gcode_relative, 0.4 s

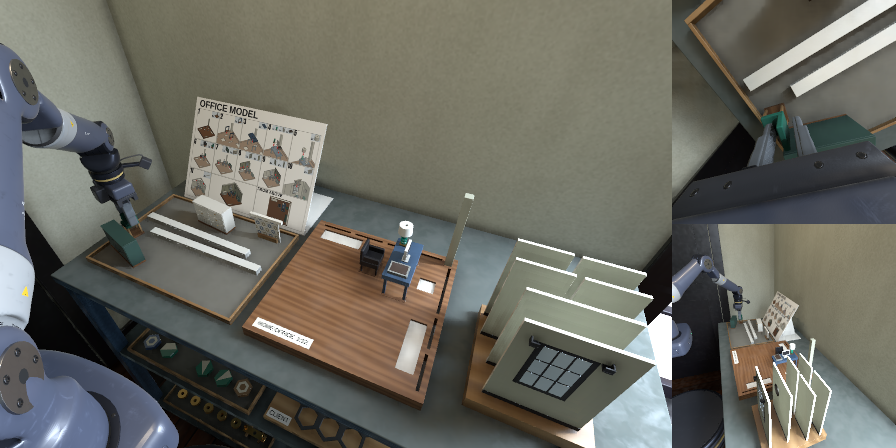R 519 382 70, 0 0 -100, -29 -96 0, 27. Base. Camera 56 -373 660, 71 28 -65, 37 -93 1

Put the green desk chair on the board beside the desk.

G91 G1 X0.0 Y0.0 Z0.0 A-0.1 B0.1 C0.5 S21.7
